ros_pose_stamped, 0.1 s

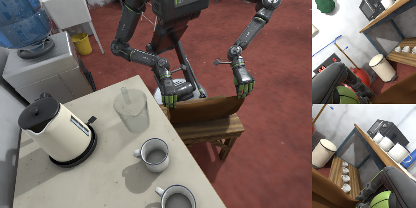R 423 -283 725, 41 -16 -90, 86 -25 44, 0, tips 16 36 123, 21 48 125, 4 44 124, -13 47 121, -27 49 110. L 541 37 729, 42 -14 -90, -85 30 -44, 0, tips 15 -38 125, 22 -50 125, 7 -49 126, -12 -47 122, -28 -49 110. Camera 898 -523 1375, -62 20 -76, 43 90 -12
right_pose: {position: {x: 0.4231, y: -0.2830, z: 0.7250}, orientation: {x: 0.783, y: 0.580, z: 0.121, w: 0.191}}
right_gripper: {position: 0.0000}
right_thumb: {thumb_x: 0.0158, thumb_y: 0.0358, thumb_z: 0.1229}
right_index: {index_x: 0.0215, index_y: 0.0476, index_z: 0.1248}
right_middle: {middle_x: 0.0037, middle_y: 0.0440, middle_z: 0.1235}
right_ring: {ring_x: -0.0126, ring_y: 0.0469, ring_z: 0.1213}
right_little: {little_x: -0.0273, little_y: 0.0492, little_z: 0.1095}
left_pose: {position: {x: 0.5408, y: 0.0372, z: 0.7286}, orientation: {x: -0.564, y: 0.795, z: -0.182, w: 0.132}}
left_gripper: {position: 0.0000}
left_thumb: {thumb_x: 0.0150, thumb_y: -0.0384, thumb_z: 0.1249}
left_index: {index_x: 0.0217, index_y: -0.0495, index_z: 0.1254}
left_middle: {middle_x: 0.0066, middle_y: -0.0492, middle_z: 0.1256}
left_ring: {ring_x: -0.0125, ring_y: -0.0469, ring_z: 0.1219}
left_little: {little_x: -0.0276, little_y: -0.0489, little_z: 0.1096}

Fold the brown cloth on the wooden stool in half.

right_pose: {position: {x: 0.4425, y: -0.2898, z: 0.6856}, orientation: {x: 0.803, y: 0.564, z: 0.096, w: 0.164}}
right_thumb: {thumb_x: 0.0197, thumb_y: 0.0693, thumb_z: 0.1056}
right_index: {index_x: 0.0181, index_y: 0.0264, index_z: 0.1136}
right_middle: {middle_x: 0.0055, middle_y: 0.0361, middle_z: 0.1186}
right_ring: {ring_x: -0.0126, ring_y: 0.0471, ring_z: 0.1212}
right_little: {little_x: -0.0272, little_y: 0.0492, little_z: 0.1095}
left_pose: {position: {x: 0.5597, y: 0.0316, z: 0.6883}, orientation: {x: -0.568, y: 0.800, z: -0.156, w: 0.114}}
left_thumb: {thumb_x: 0.0202, thumb_y: -0.0787, thumb_z: 0.1027}
left_index: {index_x: 0.0179, index_y: -0.0269, index_z: 0.1139}
left_middle: {middle_x: 0.0048, middle_y: -0.0380, middle_z: 0.1193}
left_ring: {ring_x: -0.0125, ring_y: -0.0476, ring_z: 0.1219}
left_little: {little_x: -0.0275, little_y: -0.0489, little_z: 0.1096}
